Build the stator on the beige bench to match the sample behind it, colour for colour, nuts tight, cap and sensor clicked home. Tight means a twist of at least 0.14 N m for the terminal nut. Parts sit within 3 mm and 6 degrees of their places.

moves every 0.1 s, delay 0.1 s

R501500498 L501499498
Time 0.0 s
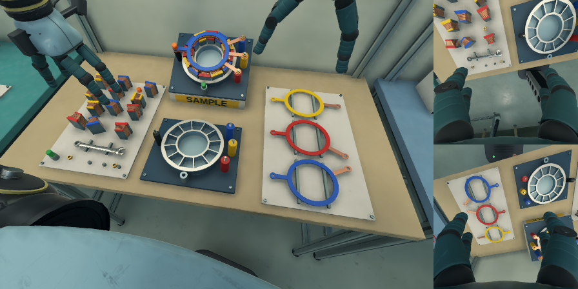C556 R537546330501600500407501537112t519434631i519566631m481566631r481434631e575501264 L435568334499600500593501463112t519566631i519434631m481434631r481566631e394510269

B502504503
B507513510
L499500500 B513525520
R496500503 B518537529
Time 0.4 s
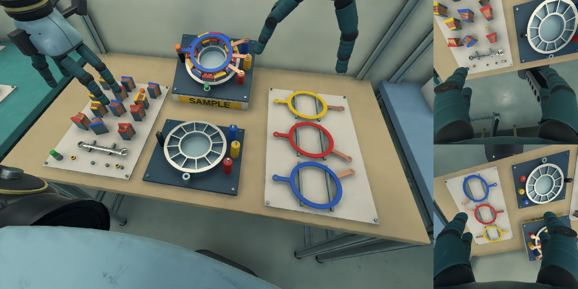C556 R537546330500600500407500537112t519434631i519566631m481566631r481434631e573502266 L435567335498600500593501463112t519566631i519434631m481434631r481566631e392510271

B522546536
B524551540
B525553541
B524551540
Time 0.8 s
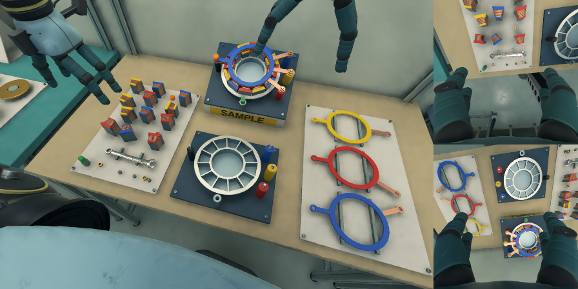C556 R537546330501600499407501537112t519434631i519566631m481566631r481434631e577502260 L435568334499600499593500463112t519566631i519434631m481434631r481566631e397510268

B522545536
B517536529
B512524519
B506512509
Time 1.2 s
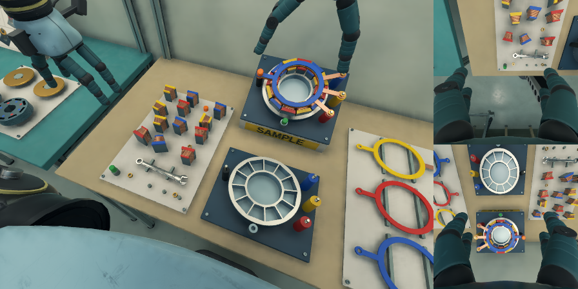C556 R538546329502600499407502537112t519434631i519566631m481566631r481434631e577501261 L436569333500600499593500463112t519566631i519434631m481434631r481566631e396509267

hold
hold
hold
hold
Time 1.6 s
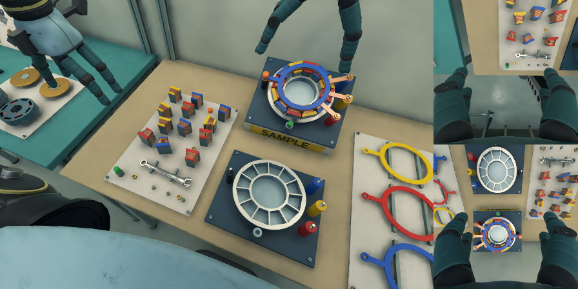C556 R538546329501600500407501537112t519434631i519566631m481566631r481434631e575501263 L435568334499600500593501463112t519566631i519434631m481434631r481566631e394509269

hold
hold
hold
hold
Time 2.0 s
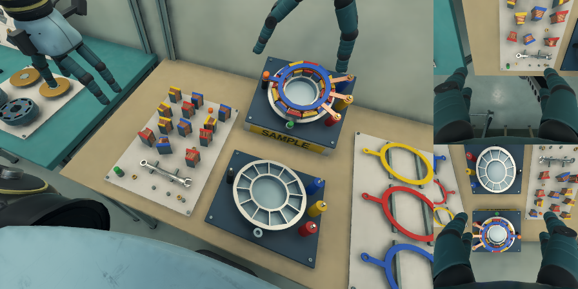C556 R537546330501600499407501537112t519434631i519566631m481566631r481434631e575501263 L435568334499600499593500463112t519566631i519434631m481434631r481566631e395510268

hold
hold
hold
hold
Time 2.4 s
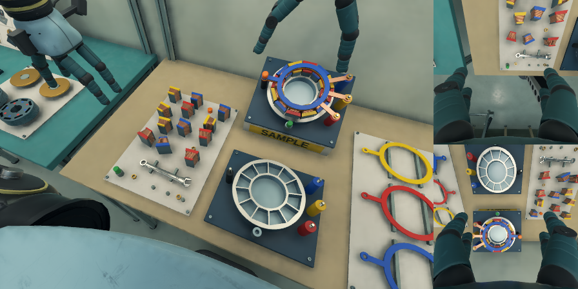C556 R537546330501600500407501537112t519434631i519566631m481566631r481434631e575502264 L435568334499600499593501463112t519566631i519434631m481434631r481566631e394510269

hold
hold
hold
hold
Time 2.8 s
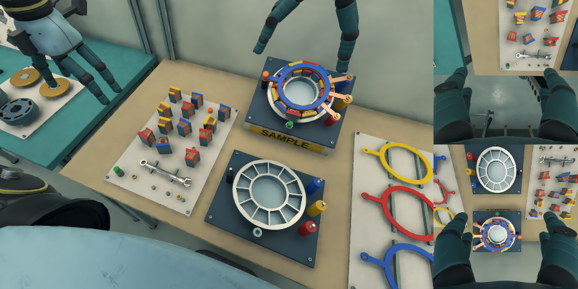C556 R537546330501600500407501537112t519434631i519566631m481566631r481434631e575502264 L435568334499600499593501463112t519566631i519434631m481434631r481566631e394510269

hold
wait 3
R508502494500496500500 L505503497500504500500t500498500i500502500m500502500r500498500
R515505490500492500500 L510507497500508500500t500494502i500509503m500509503r500491503
R527509484500486500500 L516512496500514500500t500496500i500504500m500504500r500496500
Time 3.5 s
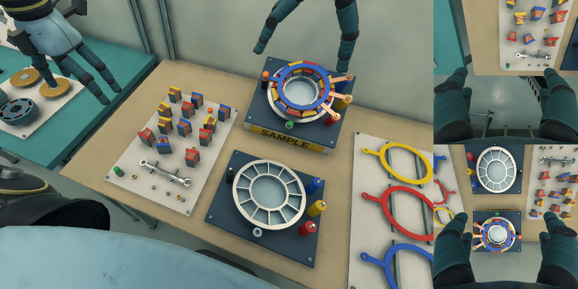C556 R538547329501600500406501535112t519434631i519566631m481566631r481434631e577501263 L436569334499600499592500461112t519565631i519435631m481435631r481565631e394510269

R535513479500481500500 L522516496500518500500t500489503i500517504m500517504r500483504
R541515476500478500500 L525519495500521500500t500498499i500501499m500501499r500499499
R542515475500476500500 L526520496500522500500t500498501i500504501m500504501r500496501
R542515475500476500500 L526521496501522500500t500486501i500522501m500522501r500478501
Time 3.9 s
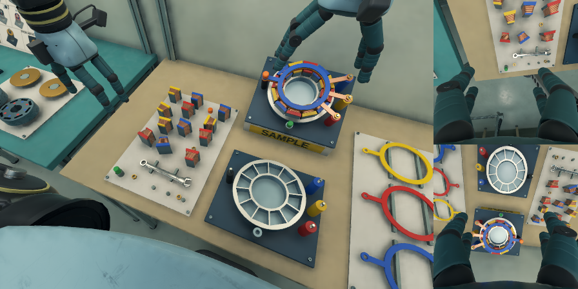C556 R549551323501600500401501516112t519434631i519566631m481566631r481434631e589502257 L442574333499600499583501444097t519557633i519445633m481445633r481555633e394512275

R542515475500476500500 L526522496501522499500t500499499i500499498m500499498r500501498
R542516475499476500500 L526522496500523499500i500497497m500497497r500503497
R542517475499476500500 L527521495500523499500t500504498i500493497m500493497r500507497
R542517475499476500500 L527520495500523499500t500499499i500499498m500499498
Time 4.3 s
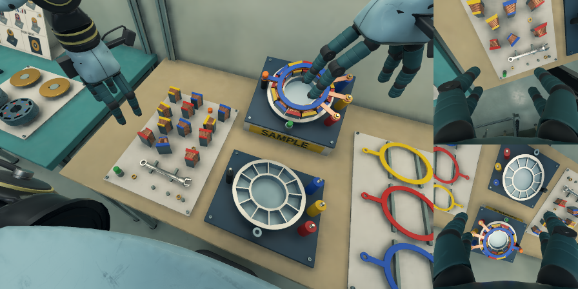C556 R561555316501600501400501490112t519434631i519566631m481566631r481434631e602506249 L450581332499600500567501426092t519555632i519447632m481447632r481553632e394515282

R541516474499476500500 L527520495500522499500i500503499m500503499r500497499
R541515474500476499500 L527521495500522499500t500497499i500504499m500504499r500497499
R541515474500476499500e526516471 L527521494501523500500t500496500i500504500m500504500r500496500
R542516475500476499500 L527521494501523499500t500496500i500505500m500505500r500495500
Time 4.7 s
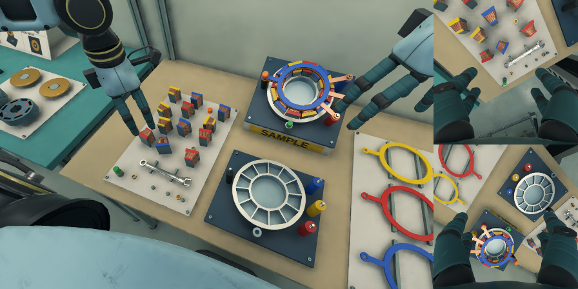C556 R573560310500600501405501468112t519434631i519566631m481566631r481434631e610510242 L457587332499600500550500413087t519552631i519449631m481449631r481551631e396516288

R543516475499476500500 L527520495501523499500t500495500i500506500m500506500r500495500
R542517475499476500500 L527520495500523499500t500496500r500495500
R542517475499477500500 L527521496500523499500t500490500i500505500m500505500r500495500
R542517475500477499500 L526521496500523499500t500495500i500505500m500505500r500495500
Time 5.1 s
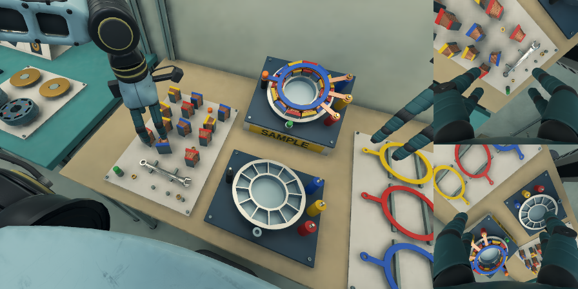C556 R588566301500600501419501442112t519434631i519566631m481566631r481434631e619518230 L466594330498600501524501403075t519547631i519456631m481456631r481545631e403514297

R542516474500476499500 L526521496500522499500t500495500i500505500m500505500r500495500
R541516474500476499500 L525521495500522499500t500495500i500505500m500505500r500495500
R541517474499476499500 L525521495500522499500i500505500m500505500r500495500
R541517475499476500500 L525521496500523499500t500495500i500505500m500505500r500495500
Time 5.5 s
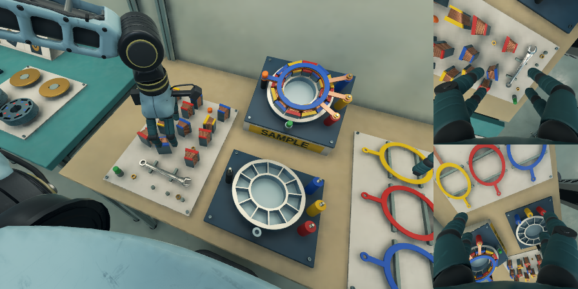C556 R599570295500600501434501425112t519434631i519566631m481566631r481434631e623524223 L473600329499600501503501400064t519540631i519460631m481460631r481541631e409513302

R540516477499477500500e507520473 L525520496500522499500t500495500i500505500m500505500r500495500
R534513481500480500500 L521517497500519499500t500495500i500505500m500505500r500495500
R526509485500485499500 L517513496500515499500t500495499i500507499m500507499r500493499e517505515
R516505490500490499500 L510508497t500486497i500521496m500521496r500479496e509506510
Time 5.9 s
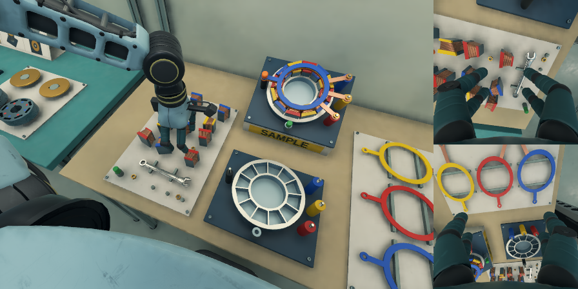C556 R613576287499600501457501410112t519434631i519566631m481566631r481434631e626533212 L482607328499600501477500403051t519533631i519466631m481466631r481535631e419513310

R507502494 L505504498500505499500t500499500i500501500m500501500r500499500e504506505
Lt500503501r500503501
hold
L499500500
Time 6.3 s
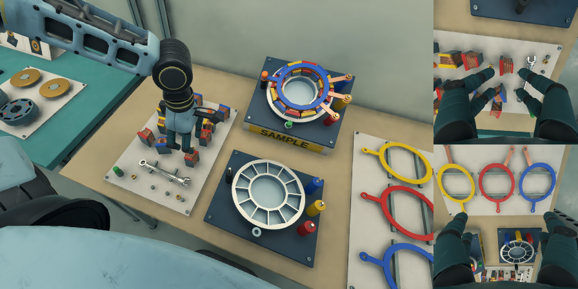C556 R616577286500600501463501407112t519434631i519566631m481566631r481434631e626534211 L484608328500600500471500404043t519530631i519471630m481471630r481529631e420513311

hold
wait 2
L498499499
R498499498
hold
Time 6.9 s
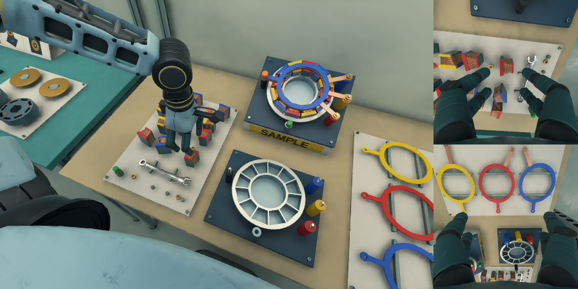C556 R616577286500600501463501407112t519434631i519566631m481566631r481434631e626534211 L484608328500600500471500404048t519532631i519468631m481468631r481532631e419514311

hold
R499499499
L499500499
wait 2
L496506499t500499500r500499500
L493512500i500501500m500501500
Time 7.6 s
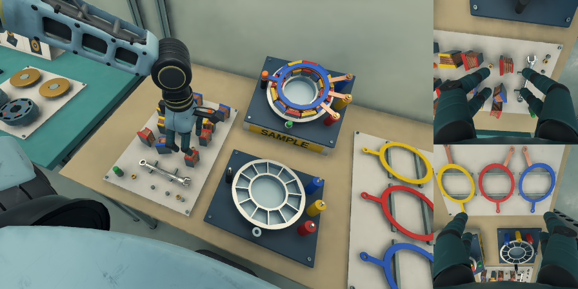C556 R616577285500600501463501407112t519434631i519566631m481566631r481434631e626534211 L484608328500600500471500404048t519532631i519468631m481468631r481532631e419514311

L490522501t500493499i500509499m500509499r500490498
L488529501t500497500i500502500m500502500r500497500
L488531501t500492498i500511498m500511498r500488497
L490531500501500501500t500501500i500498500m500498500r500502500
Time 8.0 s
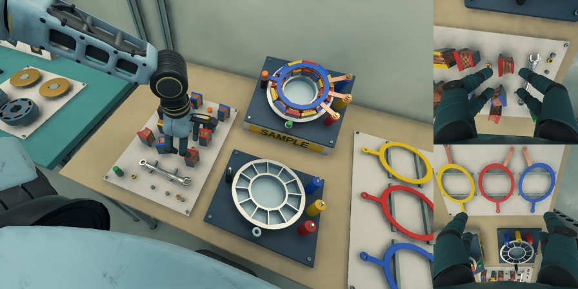C556 R616577285500600501463501407112t519434631i519566631m481566631r481434631e626534211 L481616328500600500471500404038t519527631i519473630m481473630r481526631e420516313

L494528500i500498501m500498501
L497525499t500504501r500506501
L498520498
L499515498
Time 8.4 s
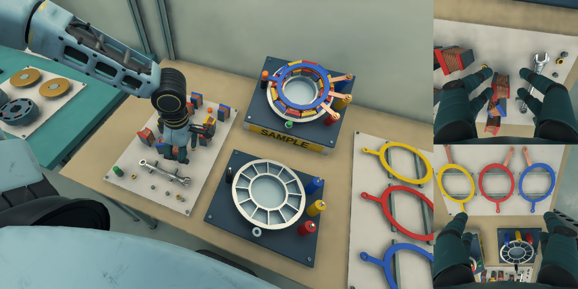C556 R616577285500600501463501407112t519434631i519566631m481566631r481434631e626534211 L479624329499600501471501404041t519529631i519472631m481470631r481528631e422519316

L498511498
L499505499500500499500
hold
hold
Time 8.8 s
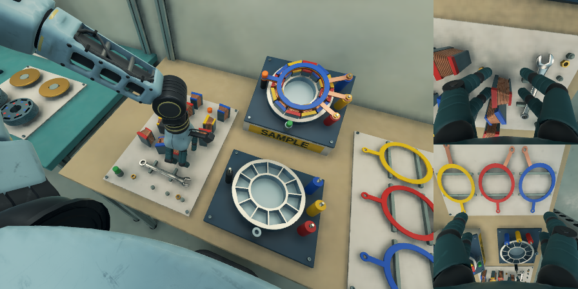C556 R616577285500600501463501407112t519434631i519566631m481566631r481434631e626534211 L479627328499600501471501404042t519529631i519471631m481470631r481529631e423520317

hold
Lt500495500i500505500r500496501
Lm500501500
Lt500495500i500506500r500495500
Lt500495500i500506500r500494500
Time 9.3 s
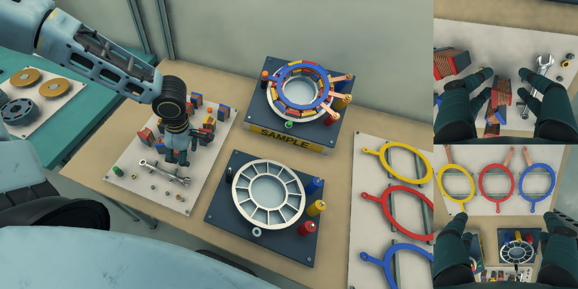C556 R616577285500600501463501407112t519434631i519566631m481566631r481434631e626534211 L479627328499600501471501404035t519526631i519474631m481470631r481527631e423520317

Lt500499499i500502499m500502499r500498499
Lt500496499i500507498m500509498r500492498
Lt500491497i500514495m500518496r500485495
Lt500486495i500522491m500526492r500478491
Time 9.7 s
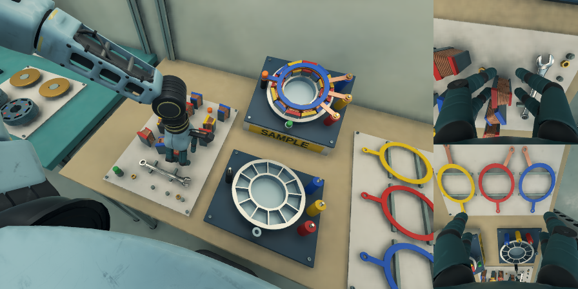C556 R616577285500600501463501407112t519434631i519566631m481566631r481434631e626534211 L479627328499600501471501404025t519521630i519481630m481473631r481521630e423520317

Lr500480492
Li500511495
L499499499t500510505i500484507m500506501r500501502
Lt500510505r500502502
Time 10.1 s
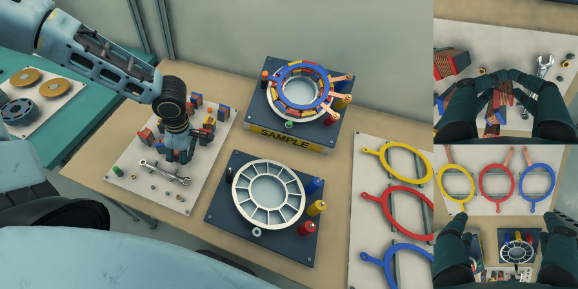C556 R616577285500600501463501407112t519434631i519566631m481566631r481434631e626534211 L479627328499600501471501404000t519510626i519497624m481475631r481519630e423520317

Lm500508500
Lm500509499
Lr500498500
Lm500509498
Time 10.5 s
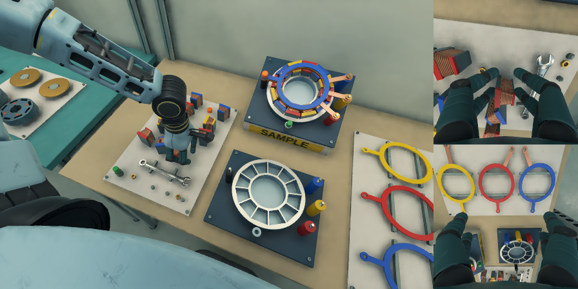C556 R616577285500600501463501407112t519434631i519566631m481566631r481434631e626534211 L479627329499600501471501404023t519520631i519481631m481477632r481523632e423520317

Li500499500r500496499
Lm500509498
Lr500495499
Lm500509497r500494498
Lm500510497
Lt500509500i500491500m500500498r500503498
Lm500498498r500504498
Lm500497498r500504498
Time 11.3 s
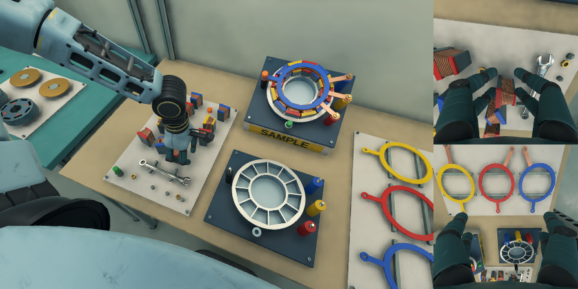C556 R616577285500600501463501407112t519434631i519566631m481566631r481434631e626534211 L479627328499600501471501404031t519524631i519477631m481478631r481525631e423520317

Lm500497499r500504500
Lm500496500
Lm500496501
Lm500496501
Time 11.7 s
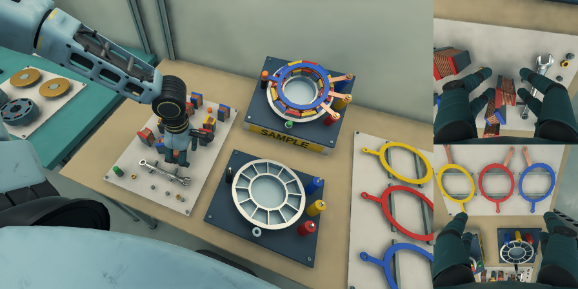C556 R616577285500600501463501407112t519434631i519566631m481566631r481434631e626534211 L479627328499600501471501404042t519529631i519471631m481474630r481529631e423520317

L497499500500501500500
L496499500500502500500
L494499500500504500500
L494499500500504500500
